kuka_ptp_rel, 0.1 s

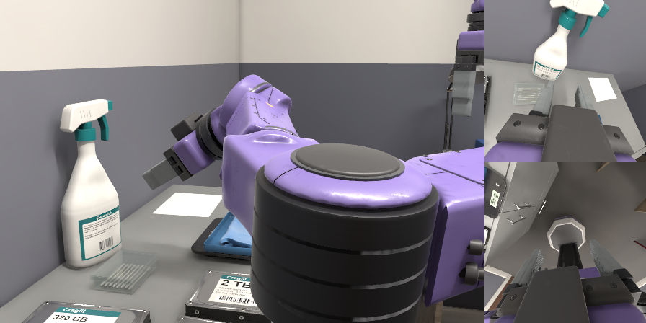R joints 142 28 76 108 102 108 -141, 356 -40 258, 0 0 -100, 0 -100 0, 94. L joints 136 91 49 122 -119 -70 100, 566 452 165, 81 29 -50, 46 -85 26, 43. Torso joints 628. Camera -69 699 337, 83 -51 -23, -53 -85 0

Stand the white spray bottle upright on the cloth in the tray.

L: PTP_REL {A1 -0.86, A2 -0.76, A3 -0.94, A4 -0.61, A5 -6.10, A6 0.62, A7 2.23}
